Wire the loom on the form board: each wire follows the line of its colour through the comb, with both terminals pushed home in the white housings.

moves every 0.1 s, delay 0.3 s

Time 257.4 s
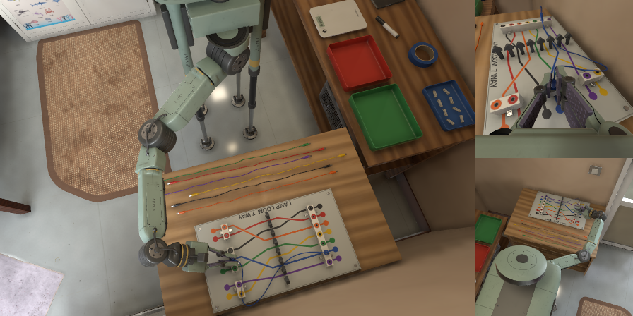C571 R493743249586550492491500400007e433719343

hold
hold
R500500500500500500510
R500500500500500500507
hold
hold
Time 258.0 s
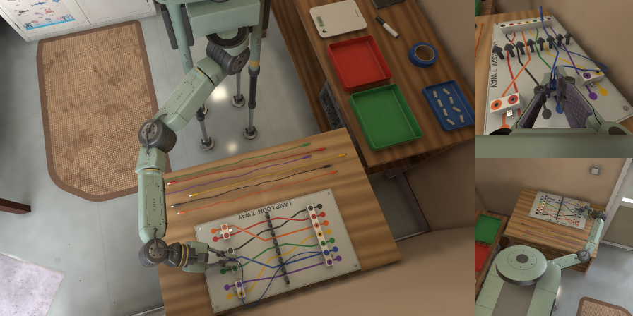C571 R493743249586550492491500400007e433719343

R498498501
R493491501
R489485501
R487482501
R489485501
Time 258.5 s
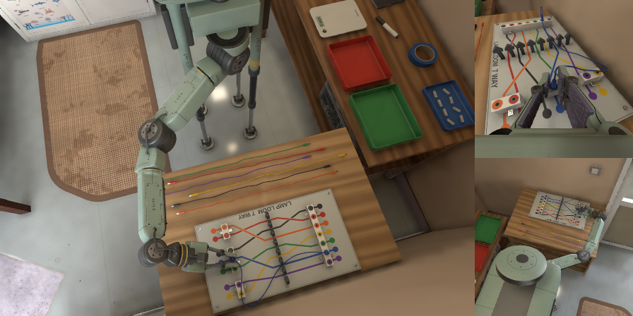C571 R492742249586550492491500400014e433719343

R493492500
R498499500
hold
hold
R505485504500499504500
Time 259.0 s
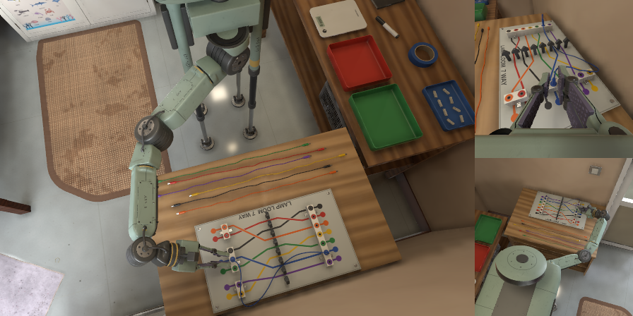C571 R487735249586550492491500400014e432715344

R512471510499497510518
R523467518498496514500
R532476525499495516500
R539487531499495516500
R542498533499495515500
R543504533499495513500
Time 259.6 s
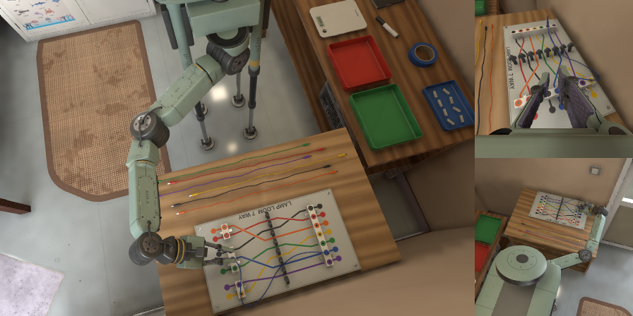C571 R492726253579561494495497400018e430707344

R544505534499495513500
R543506533499496513500
R543505533499496513500e514471492
R544505534499496514500e520469489
R543505534499496514500
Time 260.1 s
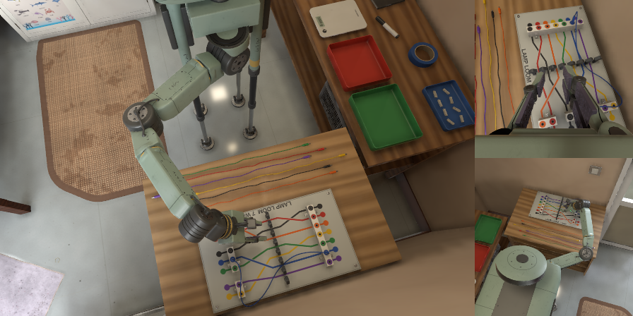C571 R517724273558582499506495400032e430693344

R543505533499495513500
R542505533499495513500
R543505534499496513500
R542505533499496513500
R542505533499496513500e550487483
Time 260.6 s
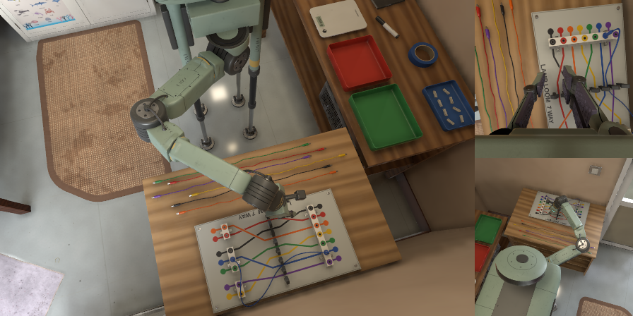C571 R541728291535594501515496401032e445677337

R543506533499496513500e553497482
R543509532499496512500e556497485
R541513531499497510500e555504487
R537521529499498508500e548516488
R532527525500498504500e539519491
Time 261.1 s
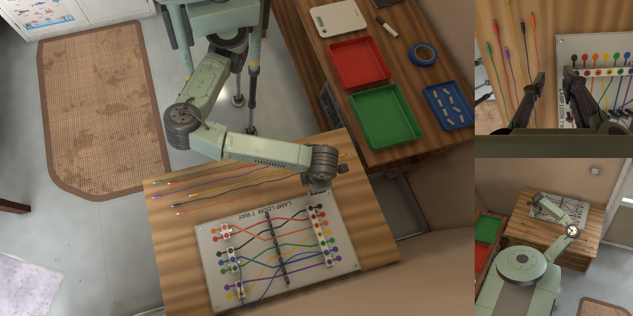C571 R564731309510599501523498403032e473671328

R524526518500499501500
R516519512
R507510506
R502503501500500500500
R500500500
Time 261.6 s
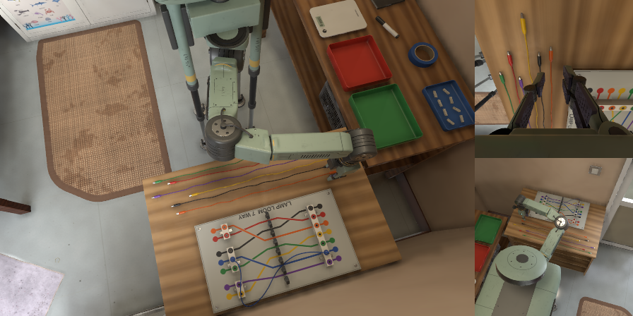C571 R581742322500600500526500404032e491677324

hold
R500501500500500500482
R499509500
R499517501
R499519501
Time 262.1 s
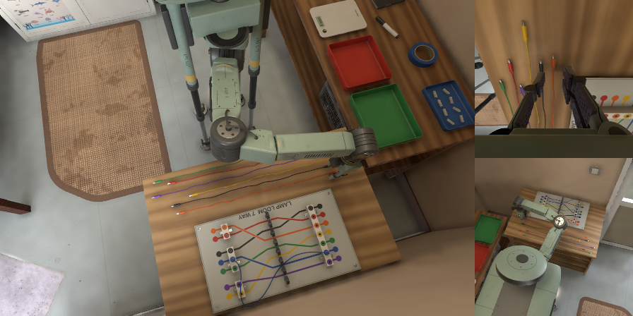C571 R582744323500600500526500403032e492678324

R500517500
R500514500
R500512500
R500508500
hold
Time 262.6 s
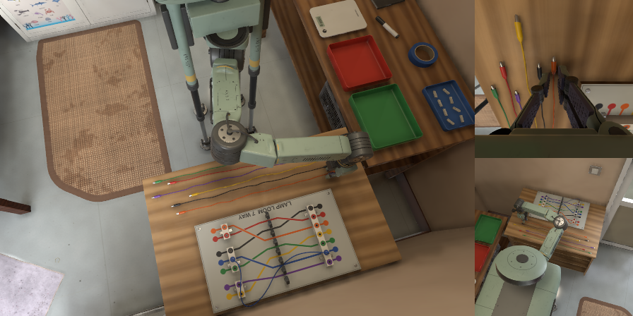C571 R582752323500600500526500403014e492681323

hold
R500500500500501500486
hold
hold
hold
hold
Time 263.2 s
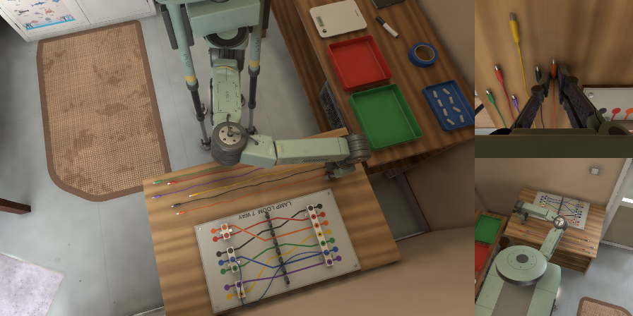C571 R582755323500600500525500403012e492683323

hold
hold
hold
R500489498
R499478496500499501500
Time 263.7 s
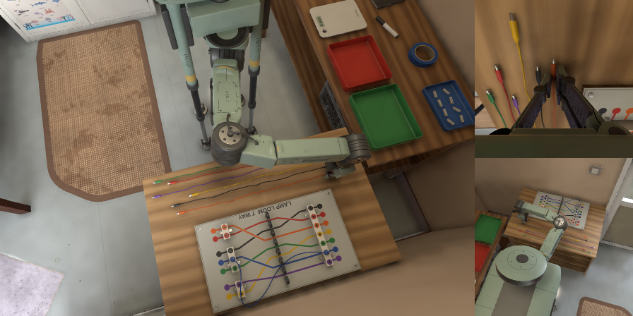C571 R582755323500600500525500403007e492683323

R498472493497497504500
R498472491495494509500
R498474489493492512500
R497477486491491514500
R495482482491491515500
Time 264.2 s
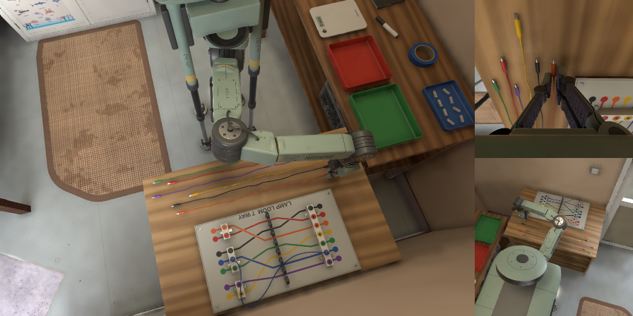C571 R581744320494600496530498405007e495676324

R494486478491491514500
R492491473491491514500
R491495471491492514500
R490498469491491514500
R489499467491491514500
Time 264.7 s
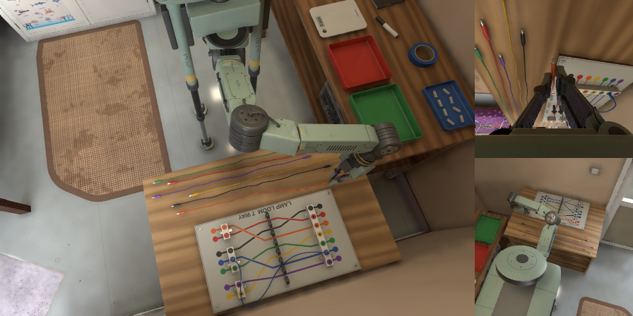C571 R579735311472594479545494411007e505669328

R489499467491491514500
R490499467491491515500
R490499467491491514500
R489500466491490514500
R487502468492491513500
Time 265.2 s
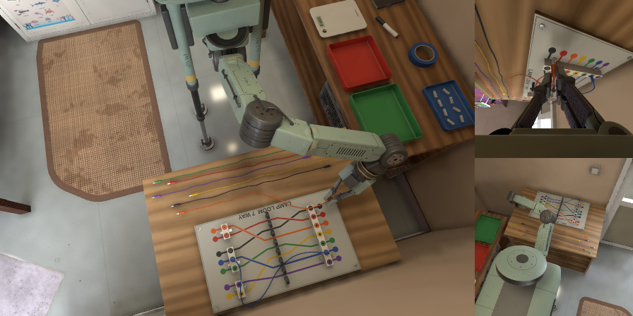C571 R573734292452577458562495422007e514668330

R485505469492492511500
R484510476495495506500
R485514484498498503500
R490512492
R497506498
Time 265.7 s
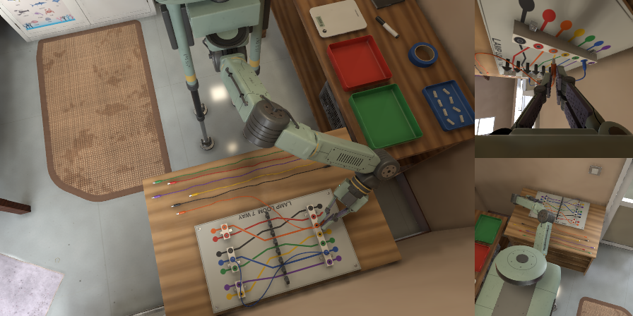C571 R565736276445559441573500432007e516669330

hold
R500500501
hold
hold
R500503500
R501506500
